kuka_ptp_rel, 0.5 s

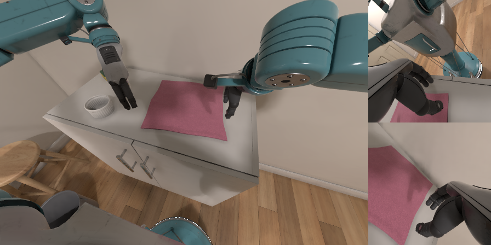R joints 123 22 -89 118 68 -89 89, 513 -21 112, 1 0 -100, 99 12 1, 46, tips 15 17 124, 21 77 125, 4 77 125. L joints 121 62 -91 100 136 -99 -86, 446 274 118, 0 -1 -100, 66 75 -1, 45, tips 15 -17 124, 21 -77 125, 4 -78 125. Torso joints 129. Camera 225 23 371, 59 19 -79, 30 -95 0

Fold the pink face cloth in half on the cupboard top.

R: PTP_REL {A1 -1.85, A2 0.45, A3 -2.90, A4 3.00, A5 -3.10, A6 1.62, A7 2.43}
L: PTP_REL {A1 -4.82, A2 -8.35, A3 0.07, A4 -2.36, A5 -3.60, A6 -5.25, A7 -14.20}
L: GRIP(45.6)
